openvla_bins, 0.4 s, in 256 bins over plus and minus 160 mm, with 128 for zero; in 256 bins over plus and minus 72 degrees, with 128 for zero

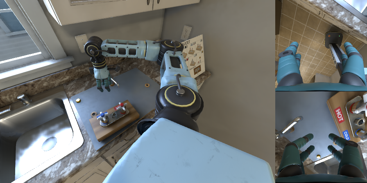R -177 -29 591, -2 69 73, 10 73 -68, 38, tips 19 -27 131, 19 27 131, -19 27 131, -19 -27 131. L -411 327 14, 0 68 73, 45 -65 61, 112, tips 19 66 131, 19 -66 131, -19 -66 131, -19 66 131. Base. Head -63 47. Camera 563, 0 -68 -73

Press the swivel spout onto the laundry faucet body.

126 80 181 128 172 177 86 128 128 128 128 128 128 128 128 128 128 128 128 128 128 128 128 128 128 255 128 128 128 128 128 128 128 128 128 128 128 128 128 128 128 128 128
